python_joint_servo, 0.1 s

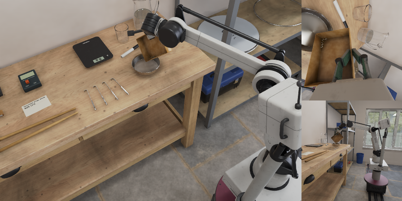R joints -27 22 83 -38 63 -47, 797 231 1086, 65 -29 -70, 73 0 68, 3. Torso joints 19. Camera -201 778 1958, 55 -30 -78, -51 -86 -4
arm.servo_j([-0.464, 0.385, 1.443, -0.662, 1.103, -0.825])
arm.gripper.move(0.003)
torso.move(0.019)

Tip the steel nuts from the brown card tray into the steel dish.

arm.servo_j([-0.481, 0.386, 1.453, -0.703, 1.109, -0.831])
arm.gripper.move(0.000)
